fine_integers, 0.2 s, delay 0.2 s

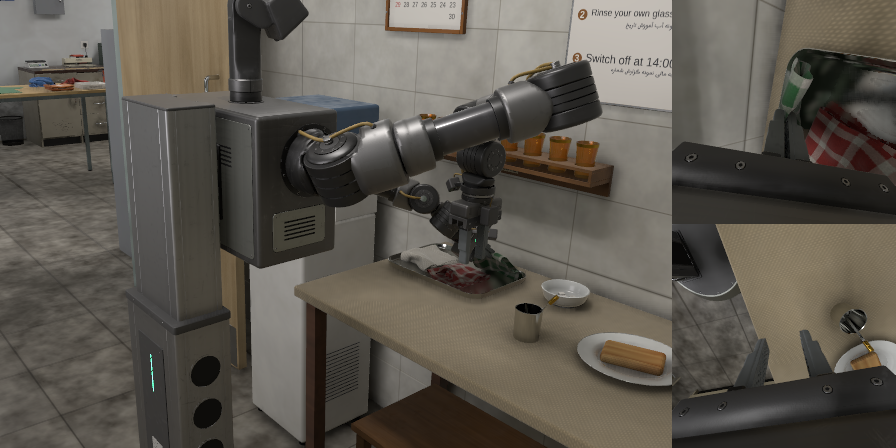R 414 -284 212, 0 0 -100, 100 -1 0, 40. L 759 -74 78, 81 -3 -59, -59 3 -81, 2. Base. Camera -636 -1086 689, 61 73 -31, 77 -64 2
41401,-28400,21151,-22333,-22043,18,3972,75909,-7390,7791,-16216,17019,-8555,244,0,0,0

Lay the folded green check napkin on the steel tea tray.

41396,-28393,21153,-22334,-22043,20,3972,74884,-7484,6799,-16465,17221,-8409,0,0,2,3
